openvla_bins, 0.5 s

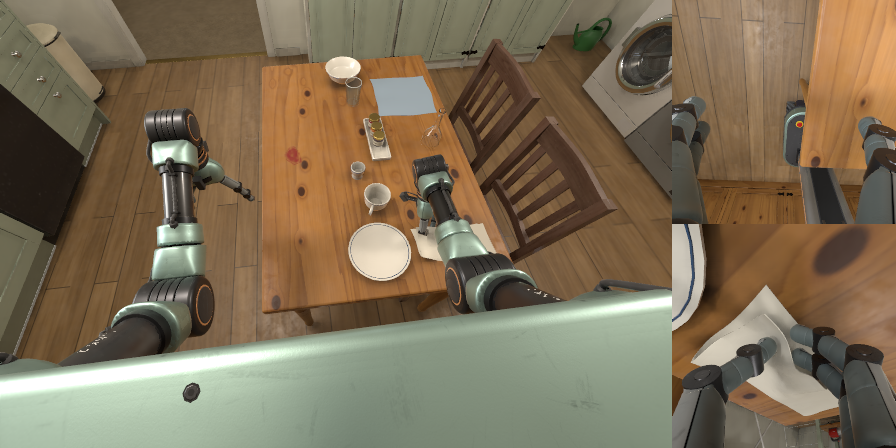R 285 12 874, 23 62 75, 48 -74 46, 11, tips 0 -15 145, 12 13 146, -12 13 146. L -296 -62 719, 0 47 88, 99 -11 6, 126, tips 0 75 145, 12 -74 147, -12 -74 147. Camera 1555, 0 -47 -88

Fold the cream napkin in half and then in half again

106 109 134 138 124 113 71 128 121 128 128 135 128 128 135 128 128 128 128 128 128 128 255 128 128 128 128 128 128 128 128 128
